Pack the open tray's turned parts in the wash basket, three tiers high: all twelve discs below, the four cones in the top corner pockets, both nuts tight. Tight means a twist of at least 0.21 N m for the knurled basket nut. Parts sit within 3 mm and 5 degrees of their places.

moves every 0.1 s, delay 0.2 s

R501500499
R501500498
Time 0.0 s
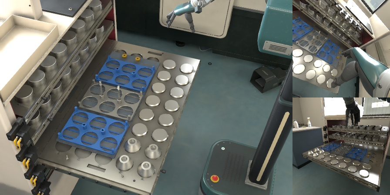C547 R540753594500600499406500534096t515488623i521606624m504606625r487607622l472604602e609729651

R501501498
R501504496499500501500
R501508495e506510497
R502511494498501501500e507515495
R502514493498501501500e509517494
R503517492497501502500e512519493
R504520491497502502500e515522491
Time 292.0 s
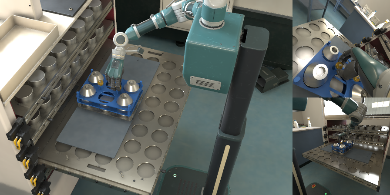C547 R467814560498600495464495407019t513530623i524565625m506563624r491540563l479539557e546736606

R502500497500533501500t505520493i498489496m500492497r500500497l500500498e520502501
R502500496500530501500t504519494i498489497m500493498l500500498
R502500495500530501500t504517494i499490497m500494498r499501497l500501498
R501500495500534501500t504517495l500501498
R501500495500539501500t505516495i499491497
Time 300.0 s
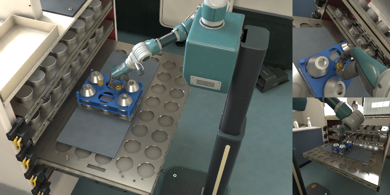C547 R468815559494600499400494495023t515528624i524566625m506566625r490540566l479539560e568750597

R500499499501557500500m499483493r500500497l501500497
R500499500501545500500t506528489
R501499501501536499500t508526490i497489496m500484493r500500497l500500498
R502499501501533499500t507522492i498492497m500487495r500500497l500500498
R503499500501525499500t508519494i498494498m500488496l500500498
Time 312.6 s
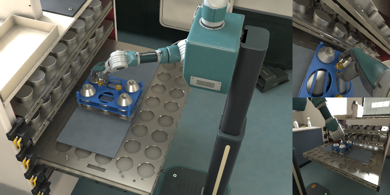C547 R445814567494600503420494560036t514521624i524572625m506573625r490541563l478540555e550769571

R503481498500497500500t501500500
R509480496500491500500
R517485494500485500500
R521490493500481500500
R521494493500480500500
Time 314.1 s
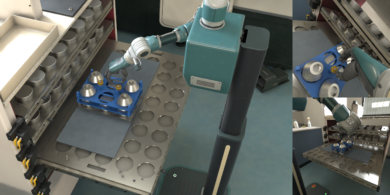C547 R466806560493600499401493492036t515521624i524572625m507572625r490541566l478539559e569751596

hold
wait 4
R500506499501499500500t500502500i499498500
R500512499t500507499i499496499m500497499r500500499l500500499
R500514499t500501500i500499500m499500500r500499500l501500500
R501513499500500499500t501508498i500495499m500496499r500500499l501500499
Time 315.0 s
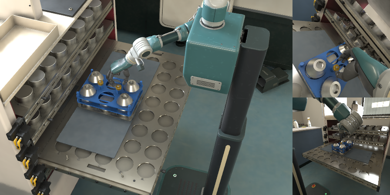C547 R468808559493600499401493487035t515522624i524572626m507572625r490541566l478539559e570750597

R501509499t500499501i500499501m500499501r500500501l500500501
R501506499500500500500t500505501i500496500m500494501
Rt500496501i500496500m500491501
R500501499500501500500i500495500m500495500
R500499499500502500500t500504499i500498500m500499499
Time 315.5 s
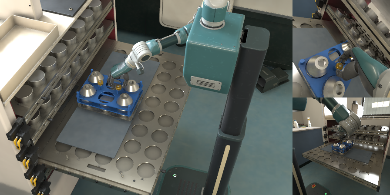C547 R468814560494600499401494487027t515526624i523567626m506569625r490540566l479539559e570752595

R501500499500502500500t501519495i499493497m500493496r500500498l501500498
R502500499500502500500t503531489i498487495m499487494r500500497l501500497
R501499499500503500500t503526491i498488496m499488495
R500499498500510500500t503523492r500500497l501500497
R500499499500518501500t504525491i498487496m500487494r500500497
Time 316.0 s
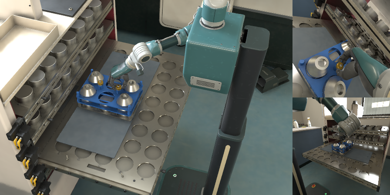C547 R468815559494600499401494489020t515529624i524564625m506565625r490540564l479539558e570753595

R500499499501522501500t505529488i498486495m500485493l500500498
R500499500501522500500t506532487i498485495m499483493r500500497l500500498
R500499500500522500500m498483492l500500498
R501499500500522500500i497486495r500500497l500501498
R501499499501521500500t510532487l500501498
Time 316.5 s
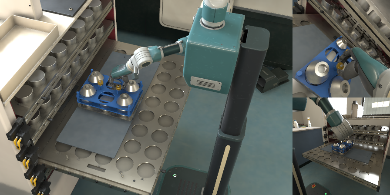C547 R468815559494600500402494518019t512530623i524562625m507565625r491540560l479539555e573761584

R500499499501520500500
R501499500501519500500t513530488r499501499l500501499e495512477
R501499500501517500500
R501499500501511500500t516528488i497488495l500501499
R501499500500505500500t516528489m501484493r500501499
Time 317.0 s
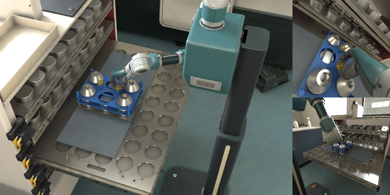C547 R468815559494600502414494551017t508531623i525561625m505565625r490540557l479541552e572770570

hold
Rt517527489i496487495r500502499
Rt513521493i497490496m499488495
Rt504507499i498496499m499496499r500499500
Rt499500500i500499500m500501500
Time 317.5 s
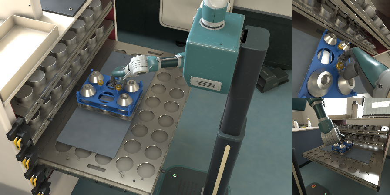C547 R468815559494600503419494559018t509531623i526563625m506564625r490542556l478542551e571771567

Rt499499500i500501500m500502500
R501499498t500499500i500501500m500503500
Rt501498500i500502500m500503500
Rt502494500i500505500m500506500r500500502l500499501
Rt504492500i499508500r500500504
Rt505494500i498506500r500501505l500498505
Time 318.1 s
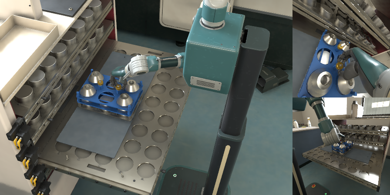C547 R468814559494600503420494559023t508529623i526565625m506567625r490541556l478542551e571771567

Rt505497500r500499506l500499504
Rt503499501m501500501
Rt502500501r500499503l501499503
R500498499t501497500i499503500m500504500r500500502l501499503
R500489499t501491500i500509500m500509500r500500502
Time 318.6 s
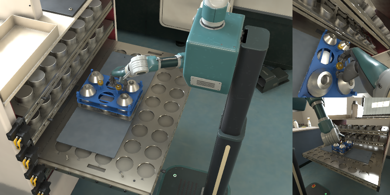C547 R468814559495600503420494559037t514521624i524572625m506572625r490540563l478540556e571771567

R501477499t500486500i500514500m500514500l500500502
R502463501500501499500t500486500i500513500m500513500
R502452504499501498500t500491500
R503446508499501498500e485494515
R504445513499502498500e484492518
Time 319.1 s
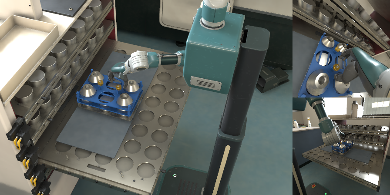C547 R468806560495600503420494560062t515508624i524586625m506585626r490540566l479539559e570771568

R507451520499502498500
R509460524498501498500
R509478523499501498500
R507494518
R504502510
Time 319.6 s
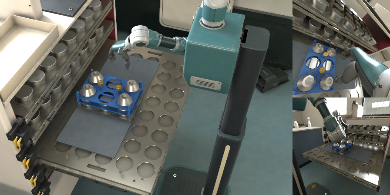C547 R471781568498600500422498562070t515504624i524589625m506589625r490540566l478539559e564767576

R502501503
hold
hold
hold
hold
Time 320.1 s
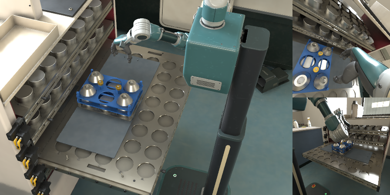C547 R473779574499600500422499563070t515504624i524589625m506589625r490540566l478539559e566765578

hold
hold
hold
hold
hold
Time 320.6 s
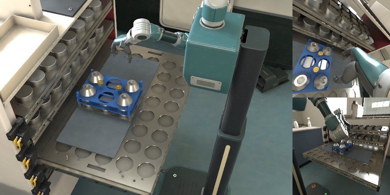C547 R473779574499600500422499563070t515504624i524589625m506589625r490540566l478539559e566765578

done
